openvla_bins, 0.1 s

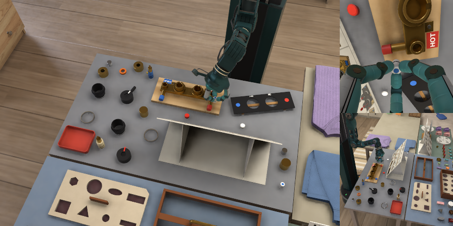R 186 -65 1483, 4 53 85, 82 -51 27, 10, tips 0 -14 152, 12 7 152, -12 7 152. Base. Camera 1321, -3 -52 -85

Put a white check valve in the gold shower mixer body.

127 119 132 130 131 133 0 128 128 128 128 128 128 128 128 128 128 128 128
